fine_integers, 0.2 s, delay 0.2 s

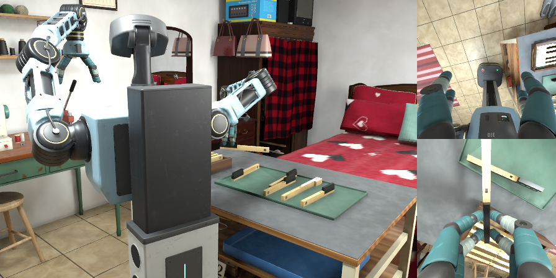R 407 -566 132, 0 0 -100, -67 74 0, 5, tips 19 -10 131, 19 11 131, -19 11 131, -19 -10 131. L 475 60 429, 0 0 -100, 0 -100 0, 112, tips 19 66 131, 19 -66 131, -19 -66 131, -19 66 131. Base. Camera -874 406 520, 81 -54 -23, -56 -83 0
40710,-56632,13173,11294,-29277,-25,484,1861,-1004,13100,1857,1100,13051,-1857,1097,13075,-1857,-1014,13054,47516,5952,42875,-31392,-2,7,11170,1856,6610,13104,1857,-6609,13104,-1857,-6608,13104,-1857,6613,13102,0,0,0

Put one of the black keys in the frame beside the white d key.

45882,-52275,13244,16167,-27004,-79,0,1862,122,12596,1857,-859,11986,-1857,-797,12175,-1857,796,12094,47482,5978,42856,-31399,-4,27,11170,1856,6610,13104,1857,-6609,13104,-1857,-6608,13104,-1857,6613,13102,4,-3,3
